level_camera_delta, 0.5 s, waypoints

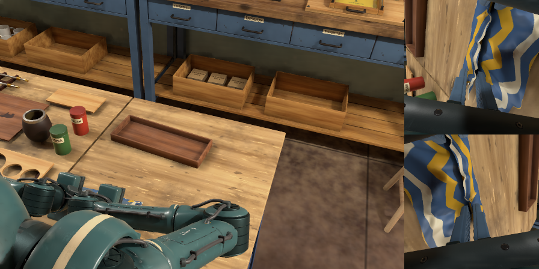R -173 797 671, 23 70 67, 22 -71 67, 7. L -275 794 704, 23 70 68, -22 72 -66, 16. Base. Camera 816, 2 63 77, 100 -4 0

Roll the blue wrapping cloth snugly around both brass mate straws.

R500502500500500500502 L499504499499500500498 B500500500
